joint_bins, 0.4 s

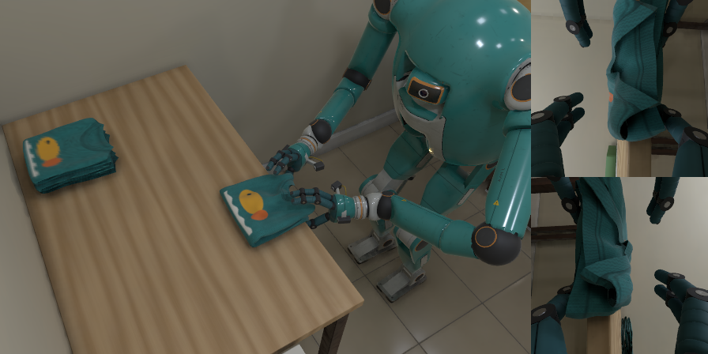R joints 20 16 -24 106 -33 -11 45, 540 -54 812, 90 43 0, 0 0 100, 97, tips 0 -58 146, 12 56 146, -12 57 146. L joints 65 48 -90 108 -56 -64 119, 539 56 812, 91 -42 0, 0 -1 -100, 97, tips 0 57 146, 12 -58 147, -12 -57 147. Torso joints 427. Base. Camera 956 640 1793, -32 -56 -76, -87 49 0

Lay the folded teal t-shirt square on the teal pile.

122 128 127 135 127 127 126 186 128 129 128 128 126 129 128 125 129 125 129 128 135 127 124 123 182 128 125 128 128 131 128 128 131 128 128 128 128 128
